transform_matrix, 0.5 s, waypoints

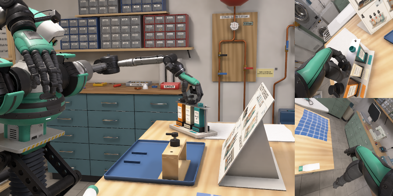R 427 -420 336, 0 0 -100, 91 -43 0, 96, tips 15 -12 123, 21 106 124, 4 106 125, -13 107 122, -28 104 102. L 537 494 152, 0 0 -100, -100 -8 0, 25, tips 15 -28 124, 24 -69 125, 6 -66 125, -10 -40 64, -21 -39 58. Camera 964 -1091 435, -38 91 -16, 93 38 -2
right matrix: 0.425 0.905 0.002 0.427 0.905 -0.425 0.003 -0.420 0.003 0.000 -1.000 0.336; gripper: 0.096; thumb: 0.015 -0.012 0.123; index: 0.021 0.106 0.124; middle: 0.004 0.106 0.125; ring: -0.013 0.107 0.122; little: -0.028 0.104 0.102
left matrix: 0.083 -0.997 -0.004 0.537 -0.997 -0.083 0.000 0.494 0.000 0.004 -1.000 0.152; gripper: 0.025; thumb: 0.015 -0.028 0.124; index: 0.024 -0.069 0.125; middle: 0.006 -0.066 0.125; ring: -0.010 -0.040 0.064; little: -0.021 -0.039 0.058

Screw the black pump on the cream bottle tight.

right matrix: 0.425 0.905 0.002 0.426 0.905 -0.425 0.003 -0.421 0.004 0.000 -1.000 0.336
left matrix: -0.145 -0.989 -0.003 0.537 -0.989 0.145 0.001 0.493 0.000 0.003 -1.000 0.153; gripper: 0.009; thumb: 0.017 -0.049 0.117; index: 0.022 -0.056 0.122; middle: 0.006 -0.054 0.121; ring: -0.010 -0.040 0.059; little: -0.020 -0.040 0.054
